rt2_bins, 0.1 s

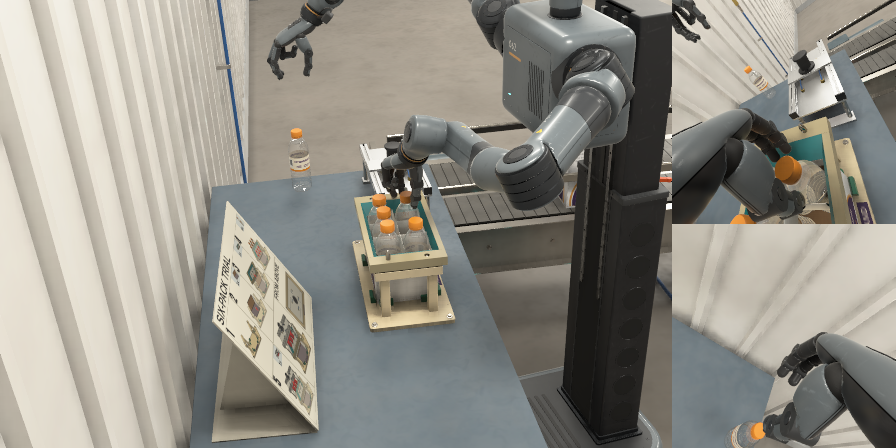R 540 -463 1162, 0 0 -100, 97 -26 0, 48, tips 17 14 123, 27 79 124, 6 79 124, -13 40 67. L 385 -49 985, 0 -1 -100, -26 96 -1, 48, tips 17 -14 123, 26 -79 125, 6 -79 125, -13 -40 67. Base. Camera 864 1546 1877, -17 -85 -50, -97 24 -8

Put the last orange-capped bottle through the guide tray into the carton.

0 128 121 120 128 128 119 126 128 128 128 128 128 128 128 128 128 128 128 128 128 130 139 128 128 128 127 128 128 128 128 128 128 128 128 128 128 128 128 128 128 128
